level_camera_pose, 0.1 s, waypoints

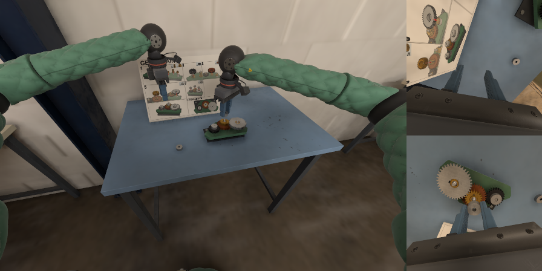R 95 364 543, 0 100 0, -68 0 -73, 26. L -172 314 598, -1 100 0, 38 0 -92, 44. Camera 484, 0 68 73, 100 0 0
R524591386500600500432500427026 L457578400499600500538500408044

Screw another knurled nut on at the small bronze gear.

R524593386500600500433500426000 L457578400500600500537500407044
